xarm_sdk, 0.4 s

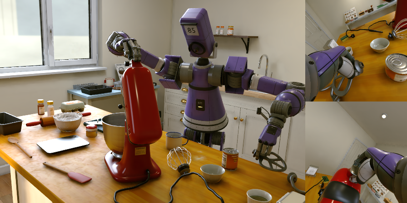R 688 -106 464, 45 53 -72, 53 49 69, 28, tips 17 20 125, 24 63 125, 8 63 123, -11 43 55. L 515 376 95, 1 -17 -99, -99 10 -3, 0, tips 16 -37 123, 20 -51 125, 6 -44 65, -10 -41 58. Base. Camera 1748 428 587, -89 -38 -23, -40 92 3
right.set_servo_cartesian([687.9, -105.9, 464.2, 136.1, -3.8, 136.1])
right.set_gripper_position(251)
right.move_thumb(16.8, 19.6, 124.7)
right.move_index(24.1, 62.8, 124.6)
right.move_middle(7.8, 63.0, 123.3)
right.move_ring(-10.6, 43.2, 55.4)
left.set_servo_cartesian([515.4, 375.7, 94.9, -178.5, -9.8, -95.8])
left.set_gripper_position(0)
left.move_thumb(15.6, -37.0, 123.3)
left.move_index(20.2, -50.9, 125.1)
left.move_middle(6.3, -43.6, 64.9)
left.move_ring(-9.8, -41.1, 57.8)
base.move(0.0, 0.0, 0.0)

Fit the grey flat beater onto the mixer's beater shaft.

right.set_servo_cartesian([686.3, -103.6, 461.8, 135.7, -4.0, 136.3])
right.set_gripper_position(121)
right.move_thumb(23.7, 53.6, 114.7)
right.move_index(21.0, 44.9, 116.8)
right.move_middle(5.4, 44.9, 113.3)
right.move_ring(-10.6, 43.2, 55.3)
left.set_servo_cartesian([514.2, 375.2, 101.6, -178.6, -9.8, -95.9])
left.move_thumb(20.5, -65.2, 109.2)
left.move_index(23.1, -24.6, 110.2)
left.move_middle(6.3, -44.6, 62.9)
left.move_ring(-9.8, -42.1, 55.8)
